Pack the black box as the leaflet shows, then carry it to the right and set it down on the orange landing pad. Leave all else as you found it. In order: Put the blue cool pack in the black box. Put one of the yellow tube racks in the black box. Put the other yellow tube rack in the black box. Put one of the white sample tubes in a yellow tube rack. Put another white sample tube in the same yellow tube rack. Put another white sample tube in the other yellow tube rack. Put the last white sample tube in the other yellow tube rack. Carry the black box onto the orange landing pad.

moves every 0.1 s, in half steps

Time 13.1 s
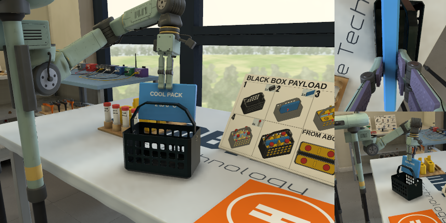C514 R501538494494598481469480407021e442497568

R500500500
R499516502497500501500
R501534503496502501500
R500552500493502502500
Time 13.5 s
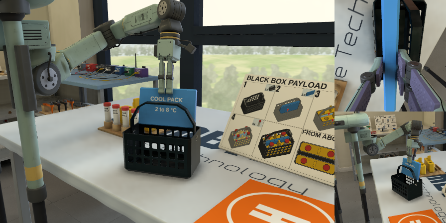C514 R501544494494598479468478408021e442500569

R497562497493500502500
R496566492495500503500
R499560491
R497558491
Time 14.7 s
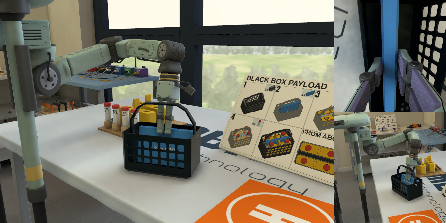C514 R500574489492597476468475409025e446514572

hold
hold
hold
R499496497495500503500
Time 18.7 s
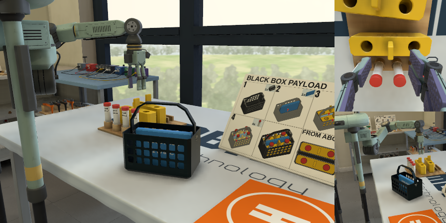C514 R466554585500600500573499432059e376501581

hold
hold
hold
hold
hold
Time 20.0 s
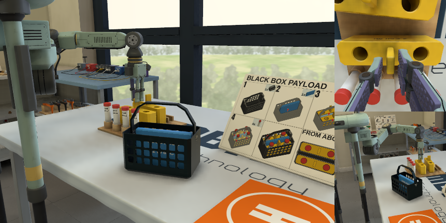C514 R467568584500600500573500432024e376507583

R500516500
hold
hold
R500500500500500500482
hold
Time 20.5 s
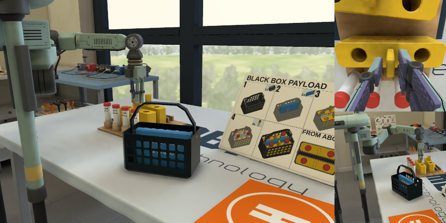C514 R467569584500600500573500432023e376508583

hold
hold
hold
hold
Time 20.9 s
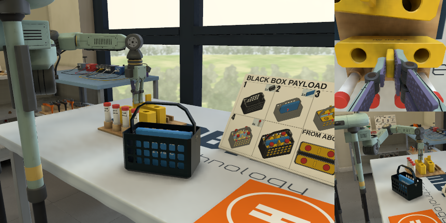C514 R467569584500600500573500432012e376508583

hold
hold
R501476496
R505450491
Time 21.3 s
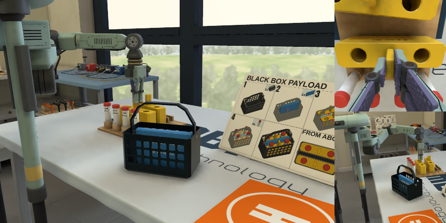C514 R467567584500600500573500432011e376507583

R510422482
R516406471
R526404460
R535412450e543460491
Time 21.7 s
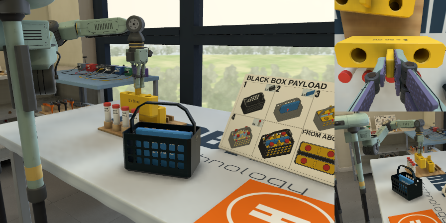C514 R470549578500600500573500432011e380497581

R542420442500498500500e558484502
R546424435e563484500
R545428428500496500500e563466487
R542432423500492500500e564470485
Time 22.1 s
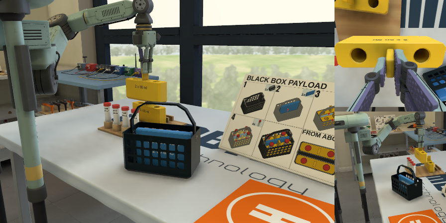C514 R480532564500600500574500433011e393492579

R537436419500488500500e564482490
R532442416500486500500e560476484
R524450409500484500500e558480483
R511458401500484500500e552484483
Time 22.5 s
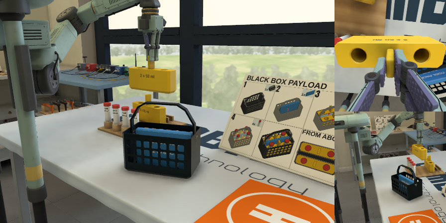C514 R486519546500600501581501441011e406487576

R507464395499484497500e556490483
R507468389498486499500e561484476
R513476389500488500500e573490471
R518482392500488500500e583498470
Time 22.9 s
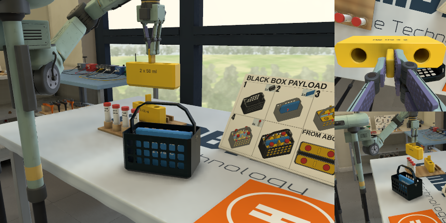C514 R488513522500600501587500450011e420484571

R520484393498488499500e583498464
R519484390498488499500e582494455
R515480391500488500500e574490446
R515476391500488500500e577490439
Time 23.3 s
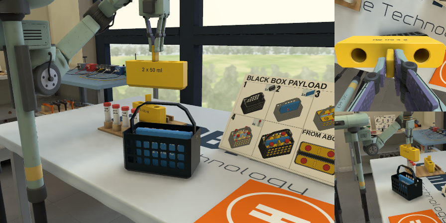C514 R492509499500600501591500459011e438482561

R512478399498488499500e566490440
R508484404498488499500e557490441
R503504421498492499500e555510455
R498530436499494497500e547524473
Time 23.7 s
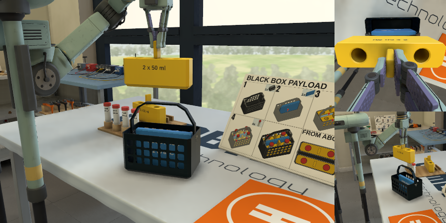C514 R494506479500600501594500466011e451481549

R497562457e532530493
R496582473e519530506
R496592486e513536517
R498598493499500502500e513538519
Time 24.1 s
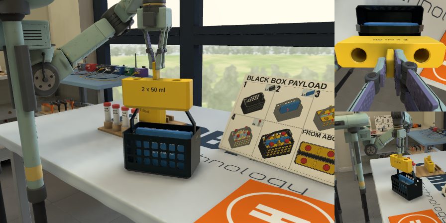C514 R493523472501600501595499467011e456488549

R499582497e512534514
R500562500
R500532500
R500510500
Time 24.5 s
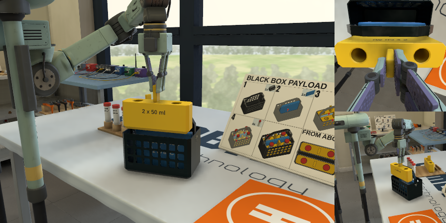C514 R493537471500600501595500468011e458494552

hold
hold
hold
R503510505
R505522510
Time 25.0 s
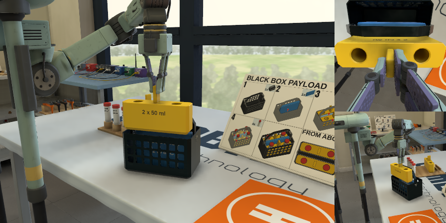C514 R494538472500600501595500467011e458494552

R503526509
R501528504
R499534502
R502544501
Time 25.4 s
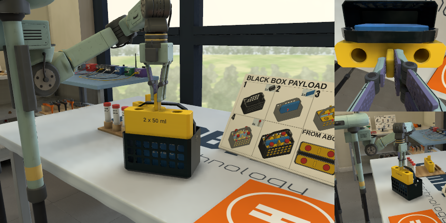C514 R494544473500600501595500467011e458497554

R500552500
R498558499
R497562501e508532509
R498562499e510534509
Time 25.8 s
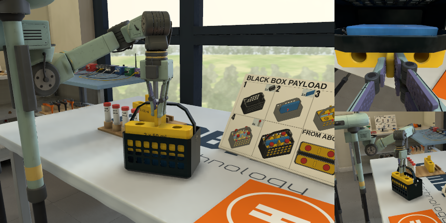C514 R494556473500600501595500468011e459502556

R498562499
R498556499
R498542499
R500528500
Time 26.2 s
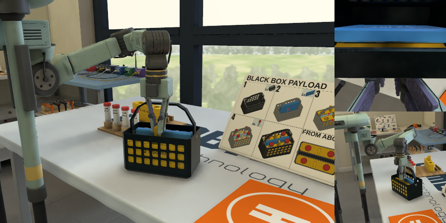C514 R494568473500600501595500467011e461507557

R500514500
hold
hold
R500500500500500500518
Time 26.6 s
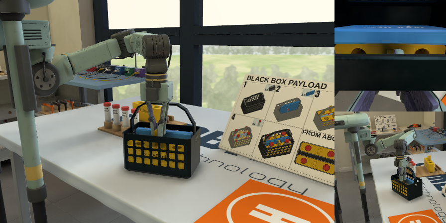C514 R494570473500600501595500467011e461508557

hold
hold
hold
hold
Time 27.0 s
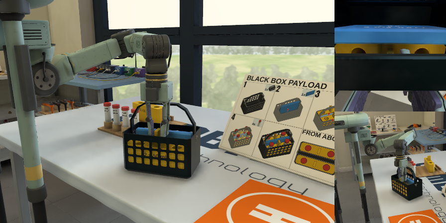C514 R494570473500600501595500467029e461508557

hold
R499496502
R500476500
R500450500
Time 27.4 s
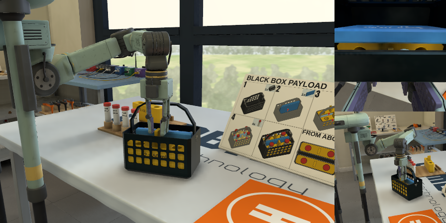C514 R494567473500600501595500467029e461507557

R501422496
R504404495e494462487
R505400497e494464487
R508412509500502500500e490470492
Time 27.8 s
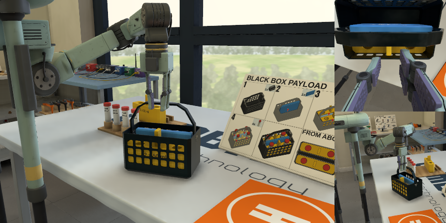C514 R494547473501600500595500467029e459499555

R509434530500506500500
R507452555500510500505
R503474581500512500500
R499488599502512501500
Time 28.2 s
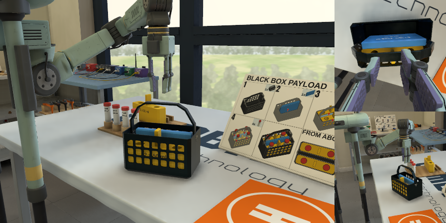C514 R495538486501600500592499460035e452498560

R500496609502512501500e447532560
R501500614500512500500e438532560
R499504613500512500500e424508553
R494508614502510501505e422504546
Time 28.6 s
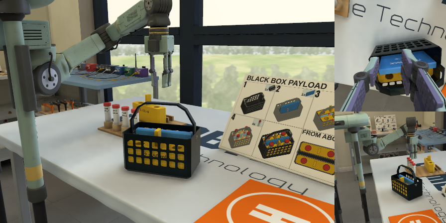C514 R495538510501600500588499452035e438503573

R495510612502510501500e422498538
R496514608502510501505e427498531
R495512606502510501500e434508527
R490512602502510501504e438510524
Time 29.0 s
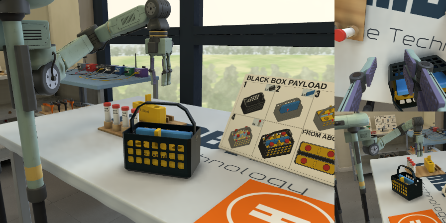C514 R494541533501600500584500446044e423504580

R489510606500510500500e437506519
R489508606500510500504e433488512
R487510609502510501500e438494509
R484510608502512501504
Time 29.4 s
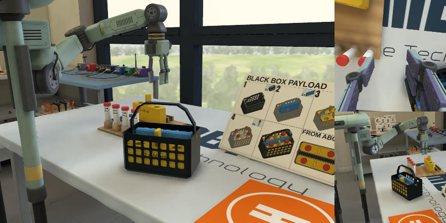C514 R491543556500600500580500440051e409504584

R483512610502512501500
R482510606502512501504e457494503
R479508603501514498500e456488500
R474508605501514498503
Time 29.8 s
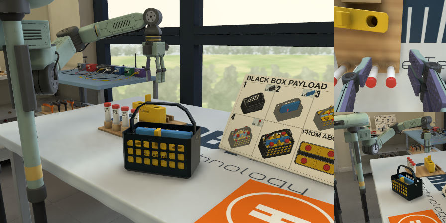C514 R486545579501600500573499432058e400505585

R473512607502514501500
R475516603502514501500
R473518594502510501500
R471524583502506501500e475498498
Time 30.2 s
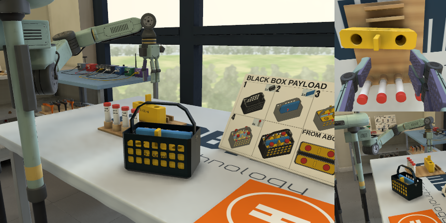C514 R480549601500600500567500426060e394509586

R479532556e478494497
R489534532e485504499
R496522511
R499508502
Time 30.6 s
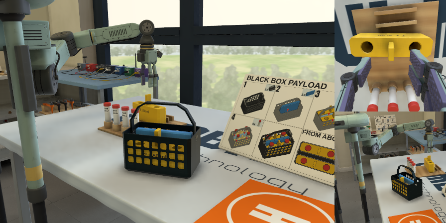C514 R478554607500600500567500425060e392509586

hold
hold
R500512500500500500489
R499526502500500500476
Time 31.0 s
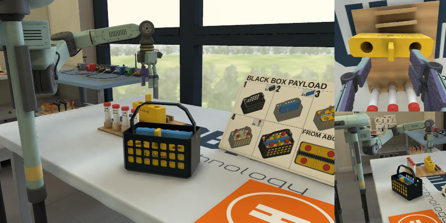C514 R478556607500600500567500425058e391509586

R498534499
R499536497500500500471
R502538494
R502542494501502498485
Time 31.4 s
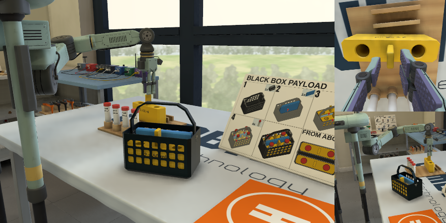C514 R478564606500600500566500425026e390513587

R503540499
R499530502500500500500
R499516502
hold
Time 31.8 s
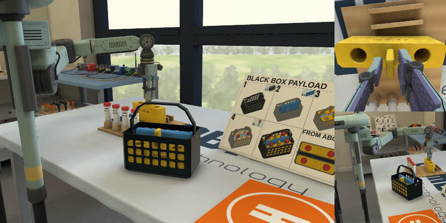C514 R478570606500600501566500425024e390516588

hold
R500500500500500500482
hold
hold
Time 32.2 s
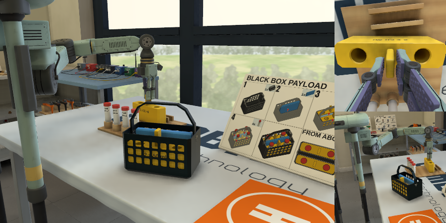C514 R478570606500600501566500425015e390516588

hold
hold
hold
hold
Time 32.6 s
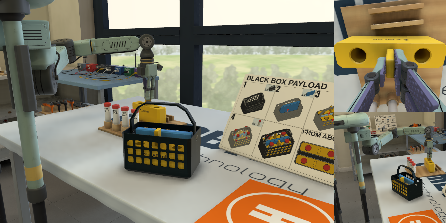C514 R478570606500600501566500425011e390516588

hold
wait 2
R501478498
R502456492
R505440472
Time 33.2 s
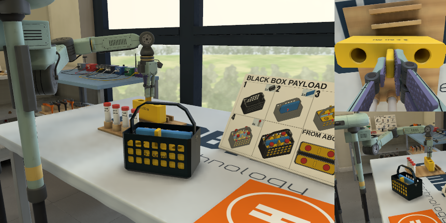C514 R478565606500600501566500425011e390514587

R508432450
R512432430500498500500
R515434415498496499500
R517440409498492499500
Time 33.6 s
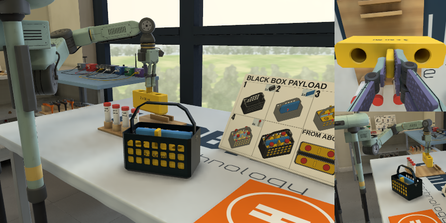C514 R481551591501600501567500426011e391506585

R519446409499490502500
R522448408499488502500
R525448405500486500500
R526454401498486499500
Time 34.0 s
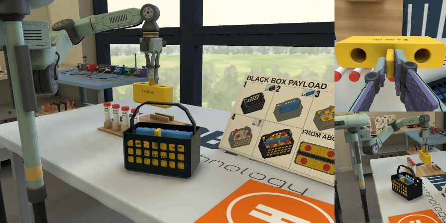C514 R485540572500600501574501432011e397496582

R526462401498486499500e541470484
R523466396500484500500e553492492
R522472396500484500500e554492490
R522476394498484499500e554482482
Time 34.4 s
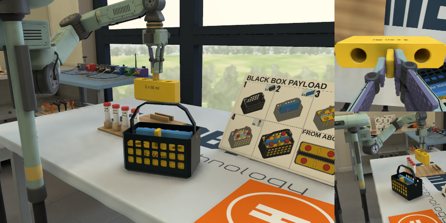C514 R490532550500600501581500441011e408492579

R521478397498486499500e560492484
R520486395500484500500e567498482
R519496397500484500500e573508482
R520500393500482500500e574498474
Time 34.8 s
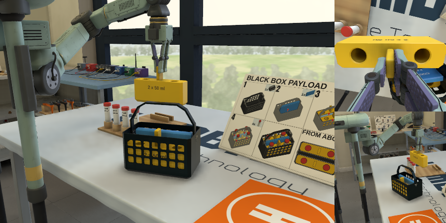C514 R495529527500600501587500451011e422491575

R520502393498482499500e576500468
R520508395498482499500e577504464
R519512397498482499500e572502460
R517514403500486500500e574512461
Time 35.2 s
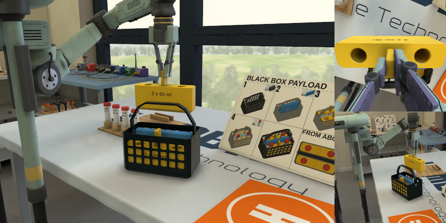C514 R499531504500600501593500464011e438491567

R512518413500492500500e565514462
R505528445e538512479
R501532479e513512498
R499522496
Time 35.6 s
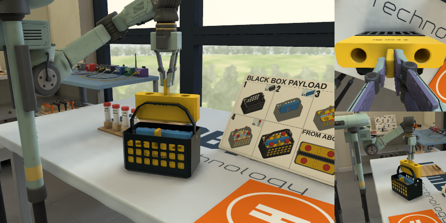C514 R501536491500600501594501467011e448493562

hold
hold
hold
R497510497
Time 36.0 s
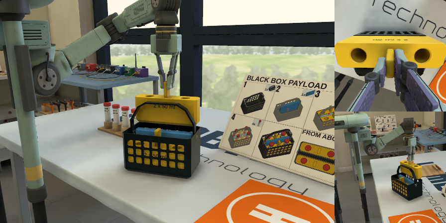C514 R501538491500600501594500467011e448494562

R496520494
R497526497
R500526500
R499536502
